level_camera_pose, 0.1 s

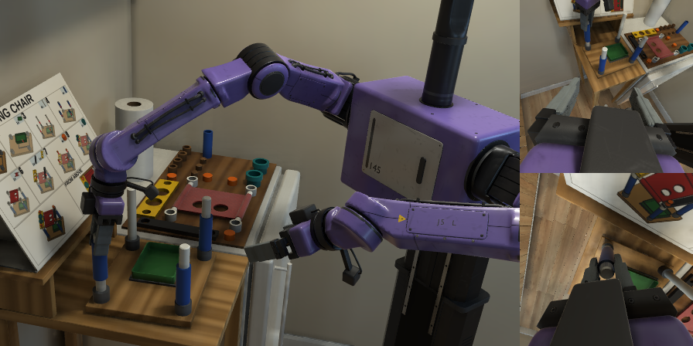R -278 725 1094, -16 99 -7, -43 0 90, 30. L 68 595 940, -61 57 55, 67 0 75, 94. Base. Camera 1735, 3 44 90, 100 -7 0
R431681524484599493457500590030 L517649485439557555567500575094 B500500500

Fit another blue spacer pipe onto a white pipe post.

R431687524484598493457500590001
